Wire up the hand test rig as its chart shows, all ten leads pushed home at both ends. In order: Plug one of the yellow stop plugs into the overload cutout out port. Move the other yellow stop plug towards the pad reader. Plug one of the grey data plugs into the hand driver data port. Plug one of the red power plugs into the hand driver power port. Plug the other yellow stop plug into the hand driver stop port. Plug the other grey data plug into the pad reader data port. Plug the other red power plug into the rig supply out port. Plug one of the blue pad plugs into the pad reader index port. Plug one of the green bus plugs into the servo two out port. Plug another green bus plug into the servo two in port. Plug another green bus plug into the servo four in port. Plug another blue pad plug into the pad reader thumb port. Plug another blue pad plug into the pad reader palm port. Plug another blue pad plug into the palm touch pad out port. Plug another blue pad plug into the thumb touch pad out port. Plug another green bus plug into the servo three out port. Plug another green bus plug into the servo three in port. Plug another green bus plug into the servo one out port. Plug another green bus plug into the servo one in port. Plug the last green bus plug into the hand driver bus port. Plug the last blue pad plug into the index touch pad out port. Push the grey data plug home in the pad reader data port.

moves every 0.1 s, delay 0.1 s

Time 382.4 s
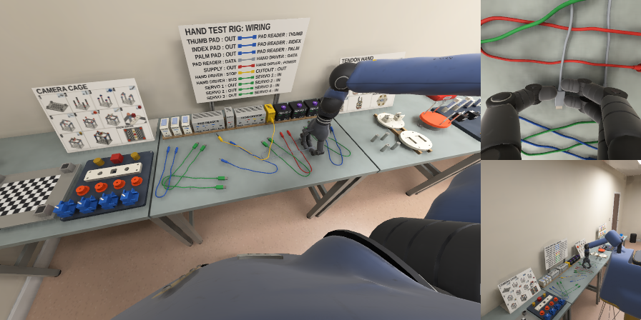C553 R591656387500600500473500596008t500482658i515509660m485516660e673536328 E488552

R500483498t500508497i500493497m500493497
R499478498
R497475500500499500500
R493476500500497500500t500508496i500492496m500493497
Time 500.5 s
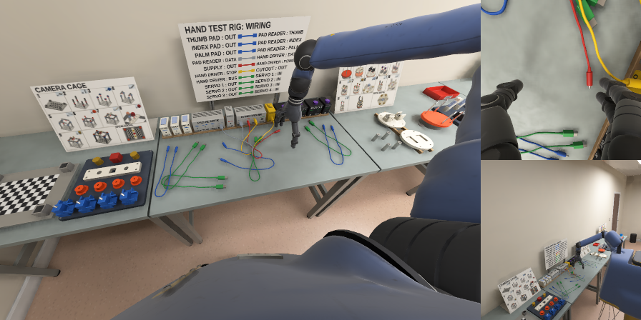C553 R562645404501600500471500596141t500418676i515581678m485581678e648522352 E488552

R500507499
R500504499
R500502498t500503500i500497500m500497500
R501500496t500506502i500497501m500497501
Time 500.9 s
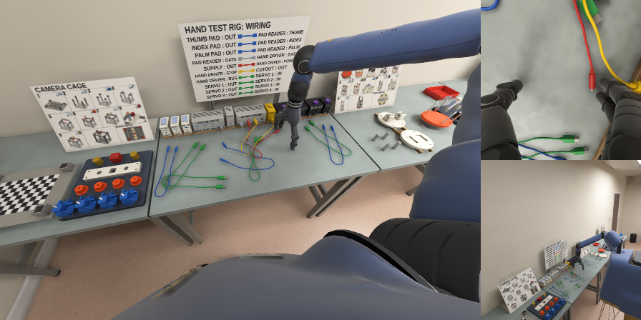C553 R562649404501600500471500596141t500418676i515581678m485581678e648524352 E488552

R501499494t500504500i500498500m500497500
R502498492t500503500i500496500m500496500
R503498490t500506499i500492499m500493499
R505499489t500501500i500498500m500499500
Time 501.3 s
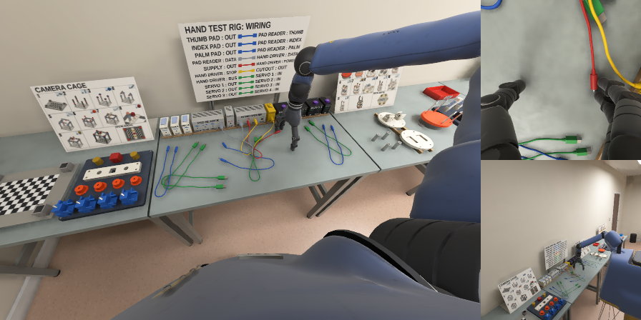C553 R563649402501600500471500596131t500423677i515577678m485576679e649525351 E488552

R505499489t500508502i500494501m500494501e508501493
R504499489t500516502i500488502m500488502
R504499489t500518502i500486502m500485502
R504499489t500517500i500486501m500486501
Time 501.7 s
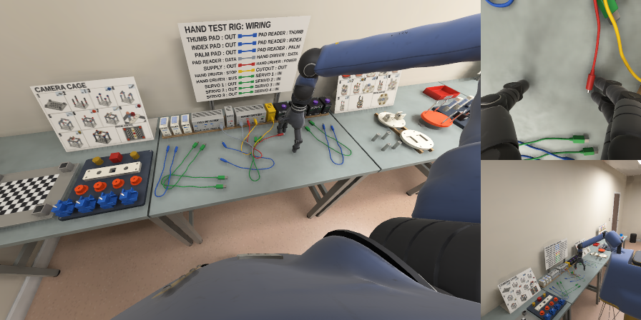C553 R565649398501600500471500596114t500433678i515569679m485568679e652525349 E488552

R504499489t500511499i500490500m500490500
R504498489t500511498i500490499m500490499
R503498490t500513497i500487498m500488498
R501499494t500515496i500485497m500485497
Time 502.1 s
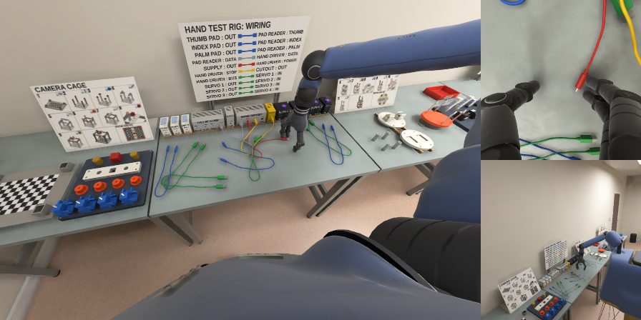C553 R567649393501600500471500596077t500453677i515552679m485551680e656526345 E488552

Rt500488500i500506499m500506499
hold
hold
R493497505t500502500i500498500m500498500
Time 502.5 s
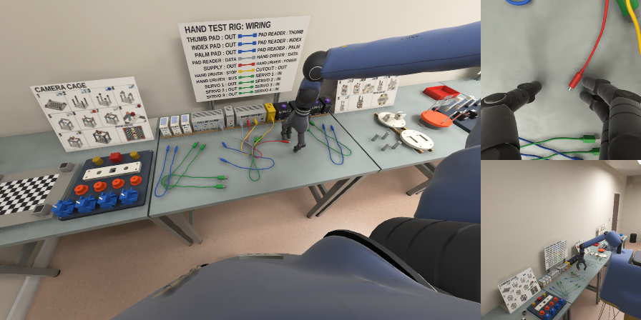C553 R568649392501600500471500596080t500448677i515552678m485551678e656526345 E488552

R486496513t500510496i500490497m500490496e486495512
R481497517500497500500t500512493i500488494m500488493
R481498518500495500500t500511488i500488488m500488486
R485499515t500512486i500488485m500489486
